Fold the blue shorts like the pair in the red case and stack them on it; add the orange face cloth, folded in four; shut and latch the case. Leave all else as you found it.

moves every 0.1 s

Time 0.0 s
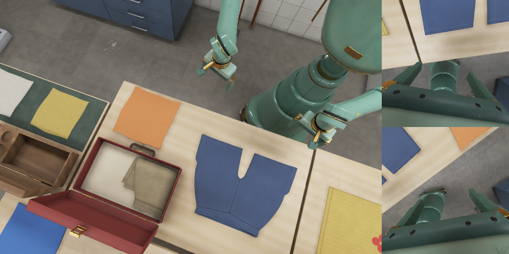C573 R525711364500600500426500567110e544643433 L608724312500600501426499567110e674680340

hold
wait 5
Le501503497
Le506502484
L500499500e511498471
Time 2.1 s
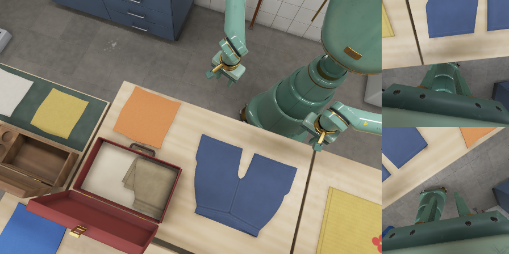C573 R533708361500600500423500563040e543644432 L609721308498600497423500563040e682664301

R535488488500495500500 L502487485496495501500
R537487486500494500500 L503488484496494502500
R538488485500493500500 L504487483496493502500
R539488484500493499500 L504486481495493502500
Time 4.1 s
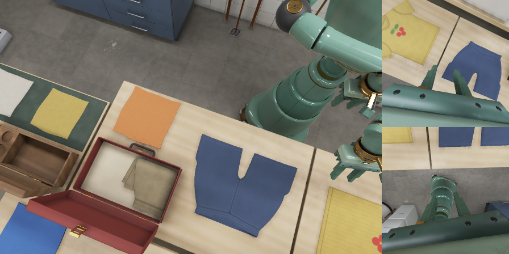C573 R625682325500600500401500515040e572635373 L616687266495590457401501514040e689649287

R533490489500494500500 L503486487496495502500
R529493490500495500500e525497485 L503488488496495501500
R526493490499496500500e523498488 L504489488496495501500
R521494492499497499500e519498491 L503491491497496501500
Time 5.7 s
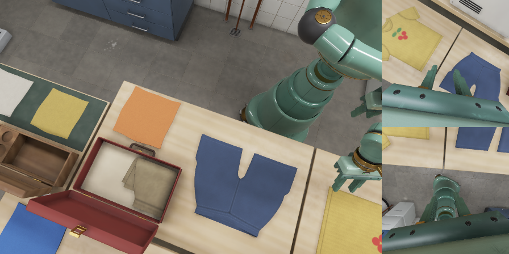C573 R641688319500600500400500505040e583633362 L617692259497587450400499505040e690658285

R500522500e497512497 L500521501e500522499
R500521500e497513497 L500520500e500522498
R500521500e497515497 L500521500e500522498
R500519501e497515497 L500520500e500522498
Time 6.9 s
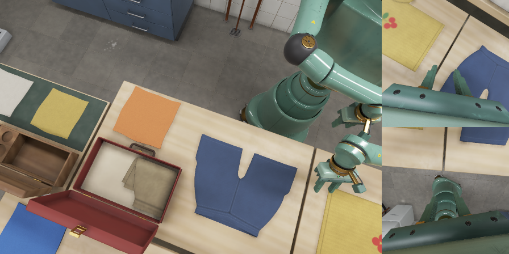C573 R641716319501600500400501505040e580652358 L617720259497587450400499505040e689686282

R500521501e498516495 L501521500e500521496
R500520500e499515495 L500520500e499520496
R500519500e499514495 L500519501e499519495
R500520501e499515495 L500519501e499520495
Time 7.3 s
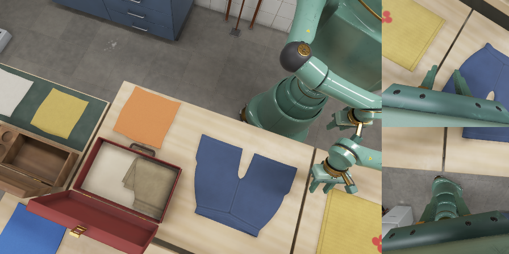C573 R641726319501600500400501505040e580659356 L617729259497587450400499505040e689696280

R500518500e498514495 L500518500e499519495
R500518500e499513495 L500518500e499518494
R500519501e499513494 L500519501e499518493
R501518501e499512494 L500518500e499517492
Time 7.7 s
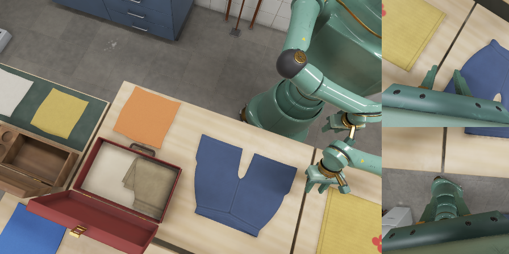C573 R641734319501600500400501505040e579665353 L617738259497587450400499505040e689704277

R501516501e499511494 L501516500e499515491
R500512500e500507495 L501511501e499511491
R500507500e501501497 L500506501e500504493
Re502496499 Le500498496
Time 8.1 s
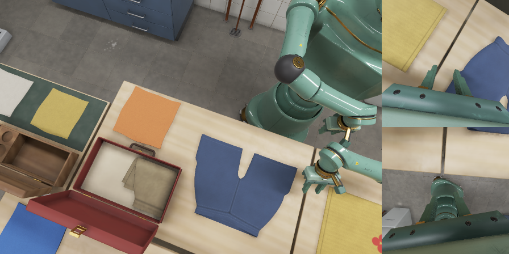C573 R641739319501600500400501505040e578668351 L617743258497587450400499505040e689708274

hold
R500500501500500501500
hold
hold
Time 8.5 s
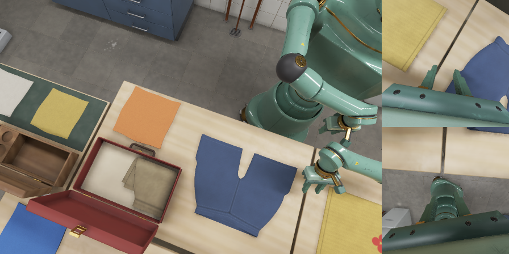C573 R641739319500600500400500505040e579666351 L617743259497587450400499505040e689708273

hold
B502502497
B505505493
B509509488
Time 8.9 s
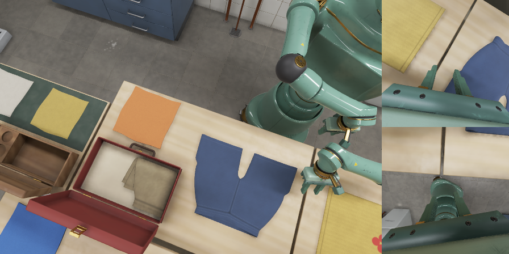C573 R640739317500600500400500506040e579666350 L615743257496587450400499506040e687708272

B513513483
B516516479
B519518475
B522520472
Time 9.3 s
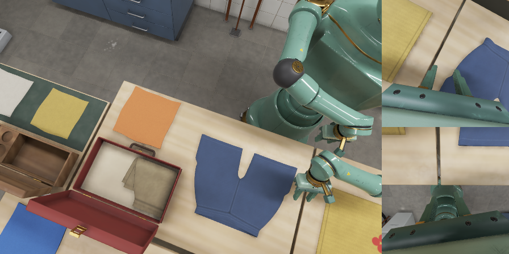C573 R635739309500600500401500513040e576666346 L606743250493587451401499513040e680708261

B523522470
B525524468
B526525467
B526524466
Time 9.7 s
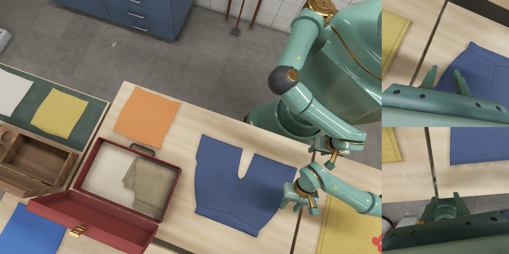C573 R626740296500600500403500523040e571666340 L591743241488587452403499523040e666708245

B524523468
B523523469
B522521471
B520518475
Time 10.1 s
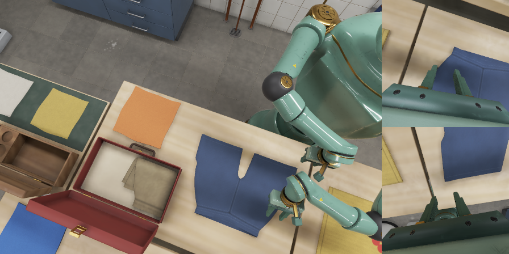C573 R617740286500600500405500532040e566666335 L577743235483587453405499532040e652708231

B516516479
L501499501 B513513483
B509509488
B505505493
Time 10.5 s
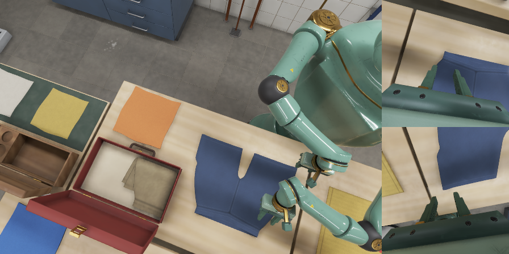C573 R612740282500600500407500536040e563666332 L570743232481587454407499536040e643708224

hold
hold
hold
hold
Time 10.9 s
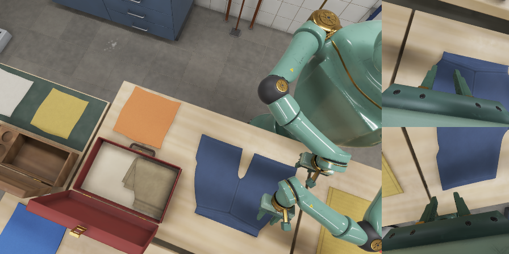C573 R612740282500600500407500536040e563666332 L570743232481587454407499536040e642708223

hold
hold
R499503502 L498502497
R498507503 L495505493
R497511503 L493507492
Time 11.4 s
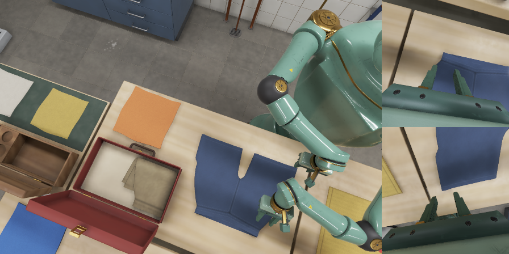C573 R611741282500600500407500536040e562667332 L569744230481587454407499536040e642708224

R497512502 L492507491
R497513502 L492508490
R496514502 L492509489
R496515502 L493510491
